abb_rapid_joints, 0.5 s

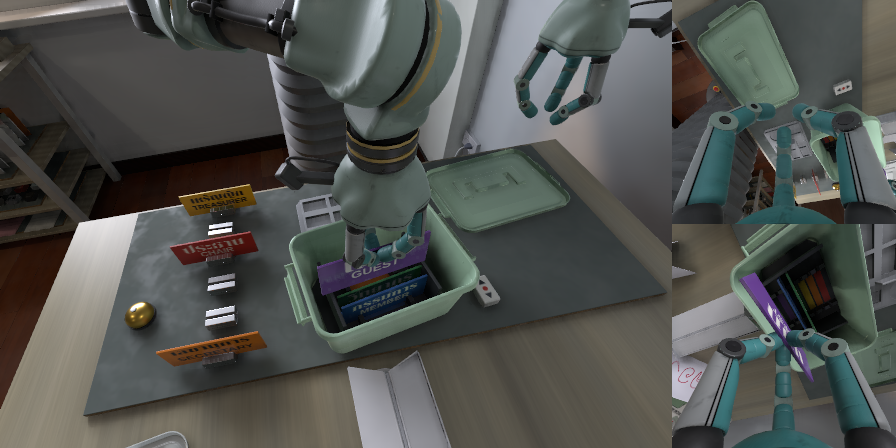R joints 93 10 -95 51 -119 108 60, 641 -91 219, 0 0 -100, -59 81 0, 3, tips 0 -9 145, 10 5 146, -7 3 145. L joints 85 42 -72 103 -139 133 18, 495 223 261, 0 0 -100, 99 12 0, 23, tips 0 20 146, 17 -10 146, -17 -10 146. Torso joints 367. Base. Camera 863 -173 554, -64 10 -76, 24 97 -7
T_ROB_R: MoveAbsJ [93.5,10.0,-94.8,50.7,-119.2,107.6,59.9], vmax, fine, tool0;
T_ROB_R: g_MoveTo 3.2;
T_ROB_R: Set_thumb [0.0,-9.4,145.1];
T_ROB_R: Set_index [10.3,5.3,146.1];
T_ROB_R: Set_middle [-7.2,2.9,144.9];
T_ROB_L: MoveAbsJ [85.3,42.1,-72.0,103.3,-139.5,133.0,18.3], vmax, fine, tool0;
T_ROB_L: g_MoveTo 23.5;
T_ROB_L: Set_thumb [0.0,19.6,146.4];
T_ROB_L: Set_index [17.3,-9.5,146.3];
T_ROB_L: Set_middle [-17.2,-9.8,146.4];
Set_torso [367.2];
Set_base [0.0,0.0,0.0];

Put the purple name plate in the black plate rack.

T_ROB_R: MoveAbsJ [87.5,4.4,-94.7,42.4,-119.6,101.7,59.6], vmax, fine, tool0;
T_ROB_R: Set_thumb [0.0,-10.4,145.6];
T_ROB_R: Set_index [8.8,4.5,145.3];
T_ROB_R: Set_middle [-7.5,5.4,145.1];
T_ROB_L: Set_thumb [0.0,19.5,145.6];
T_ROB_L: Set_index [17.2,-9.6,146.3];
T_ROB_L: Set_middle [-17.2,-10.0,146.4];
Set_base [-0.1,0.0,0.0];
